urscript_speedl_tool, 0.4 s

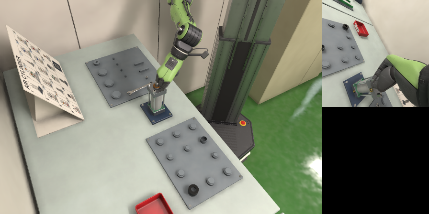R 38 721 704, -18 97 18, -54 5 -84, 0, tips 15 38 123, 17 56 124, 6 45 63, -10 43 56. Base. Camera 881, 2 77 64, 100 -3 0

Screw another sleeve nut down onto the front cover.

speedl(in_tool([-0.001, -0.001, -0.002, 0.02, 0.01, 0.04]), a=5)
rq_move(245)
set_thumb([-0.003, -0.035, 0.009])
set_index([-0.006, 0.035, 0.011])
set_middle([0.000, 0.000, 0.000])
set_ring([0.000, 0.000, 0.000])
set_base([0.000, 0.000, 0.000])
